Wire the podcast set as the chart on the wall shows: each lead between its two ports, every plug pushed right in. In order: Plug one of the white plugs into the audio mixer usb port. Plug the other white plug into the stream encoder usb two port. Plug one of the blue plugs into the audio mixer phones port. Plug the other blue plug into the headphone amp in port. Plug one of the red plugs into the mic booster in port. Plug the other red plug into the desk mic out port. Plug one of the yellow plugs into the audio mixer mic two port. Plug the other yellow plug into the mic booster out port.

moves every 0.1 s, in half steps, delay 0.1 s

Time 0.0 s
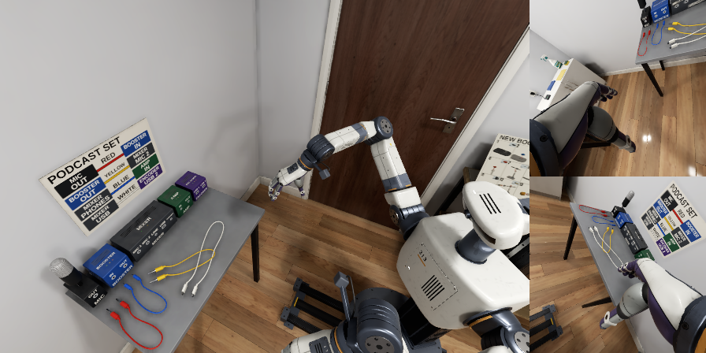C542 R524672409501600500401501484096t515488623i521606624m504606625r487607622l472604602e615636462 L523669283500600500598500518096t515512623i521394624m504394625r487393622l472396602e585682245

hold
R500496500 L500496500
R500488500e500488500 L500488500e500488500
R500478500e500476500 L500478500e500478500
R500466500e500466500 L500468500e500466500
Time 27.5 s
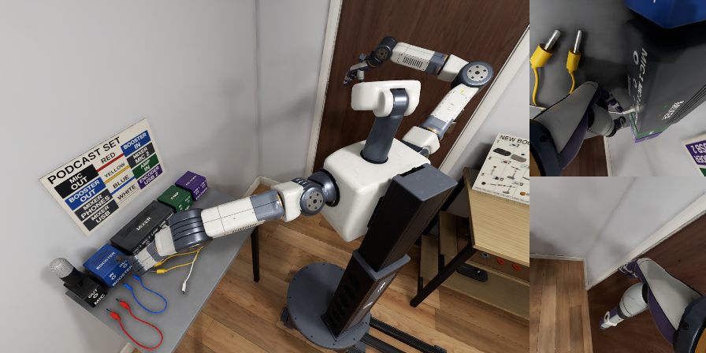C542 R610623540500600499457501590096t515488623i521606624m504606625r487607622l472604602e687587468 L397721403499501600491400501001t515464623i518442625m506454563r490457556l478458551e453634346

L510468485t500503501i498497500m500502507r500502506l501502505
L505486493t500503501i499498501m500502505r500501504l501501504
Li499498501m500501504r500501507l501501506
Lm500500502r500501505
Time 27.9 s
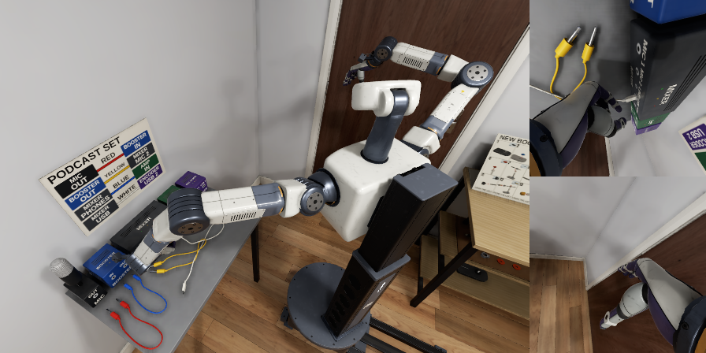C542 R610623540500600499457501590096t515488623i521606624m504606625r487607622l472604602e687587468 L400713399499501600491400501004t515467624i516439625m506457569r490459560l478460555e453624350

Li499500500m500500502r500501503l501501503
Lm500500502r500500502l500500502
R500504500 L500498500r500500501l500500501
R500512500e500512500 Lm500499502e501500508
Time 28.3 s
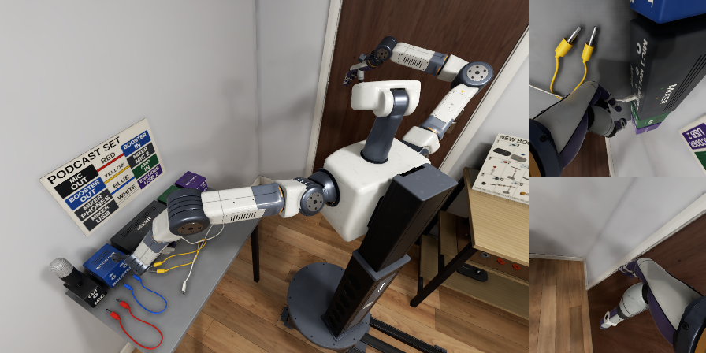C542 R610623540500600499457501590096t515488623i521606624m504606625r487607622l472604602e687587468 L400713399499501600491400501005t515468624i515438626m507458572r490460565l479461559e453624350

R500522500e500524500 Le501500510
R500528500e500530500 Le503502510
R500532500e500532500 Le504502511
R500536500e500536500 Le504504511
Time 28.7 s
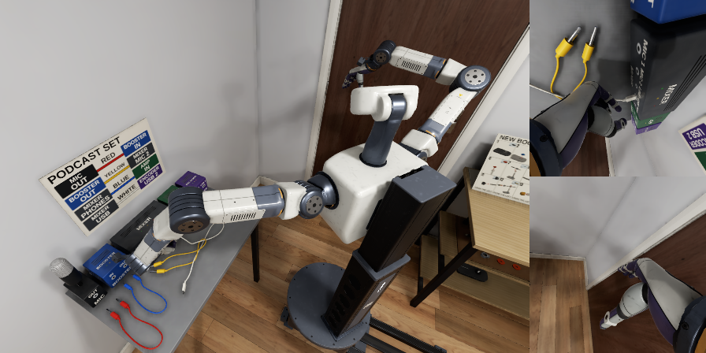C542 R610628540500600499457501590096t515488623i521606624m504606625r487607622l472604602e687591468 L400713399499501600491400501006t515468624i515438626m507457574r490460566l479461560e454624352

R500536500e500538500 Le506506511
R500536500e500538500 L500500500e506508511
R500532500e498534500 Le507508509
R500530500e500530500 Le507508507
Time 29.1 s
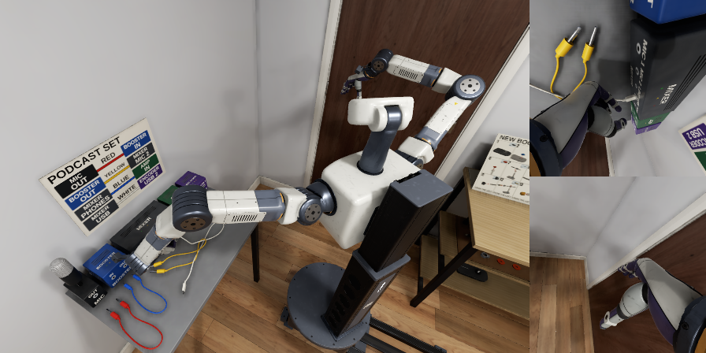C542 R610637540500600499457501590096t515488623i521606624m504606625r487607622l472604602e687601468 L400713399499501600491400501006t515468624i515438626m507457574r490460566l479461560e455625355

R500522500e500522500 Le505508505
R500514500e500514500 L500502500
L500502500
R500502500
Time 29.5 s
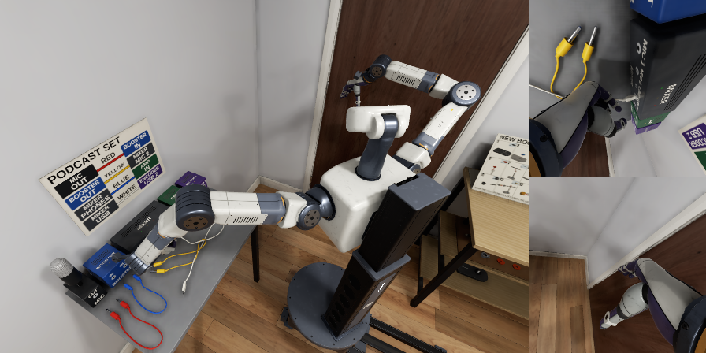C542 R610640540500600499457501590096t515488623i521606624m504606625r487607622l472604602e687605468 L400713399499501600491400501006t515468624i515438626m507457574r490460566l479461560e456626355

hold
hold
L505502497496494501500t500506500i500495500
L509502491491486505500
L517498482483476508500t500504500
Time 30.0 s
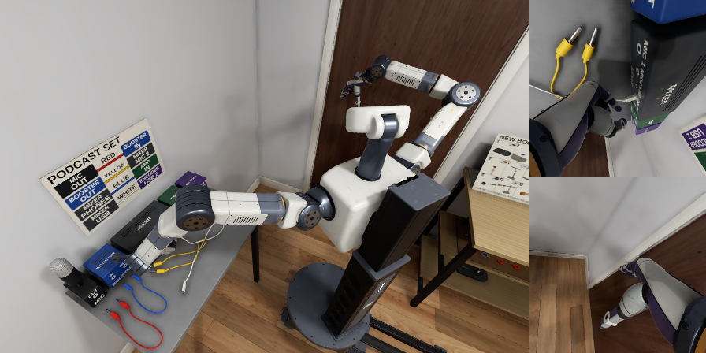C542 R610641540500600499457501590096t515488623i521606624m504606625r487607622l472604602e687605468 L400714399498502600492400502008t515470624i515437626m507457574r490460566l479461560e457625355

L524496475475466508500
L529496470470460510500e540422520
L529496468466456509500
L527496468465456505500
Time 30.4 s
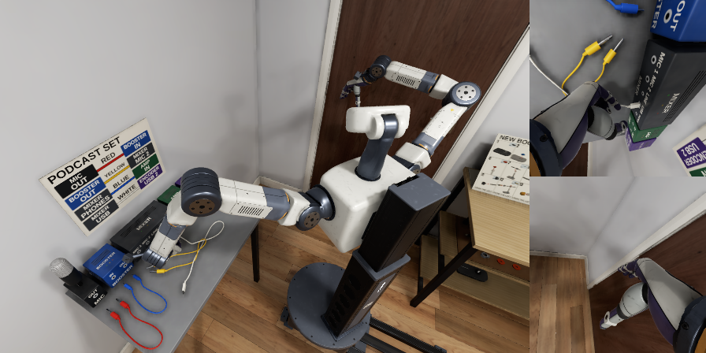C542 R610641540500600499457501590096t515488623i521606624m504606625r487607622l472604602e687605468 L404713394474518595496402517014t515474624i515433626m507457574r490460566l479461560e463611358

L529496470465456501500
L524498475470462500500e536464489
L519498483476470498500e529480468
L516500484480474497500e526498435
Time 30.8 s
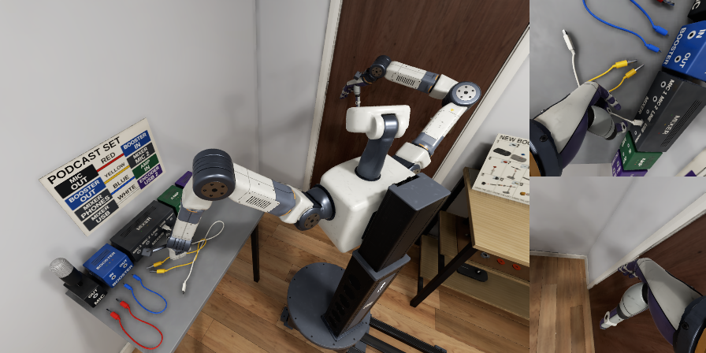C542 R610641540500600499457501590096t515488623i521606624m504606625r487607622l472604602e687605468 L409713386446538575489408539014t515474624i515433626m507457574r490460566l479461560e472600358

L517500480477470495500e526512423
L522498477471462492500e514506460
L520496475467456491500e500490516
L520498477468454487500e490488541
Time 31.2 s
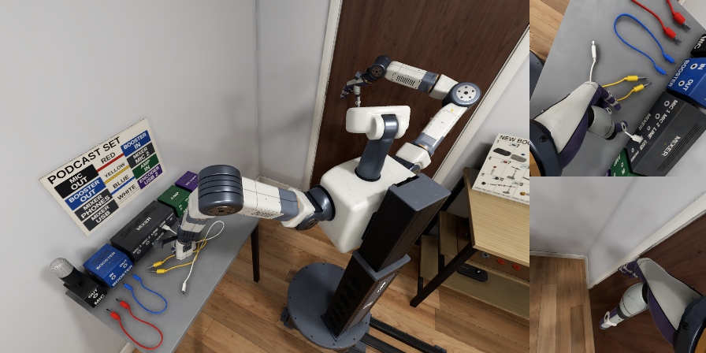C542 R610640539500600499457501590096t515488623i521606624m504606625r487607622l472604602e687605468 L413713381433552553476417550014t515474624i515433626m507457574r490460566l479461560e477600346

L520500477468454483500e485500534
L520500473468454481500
L519500470473454478500
L516500472475454476500
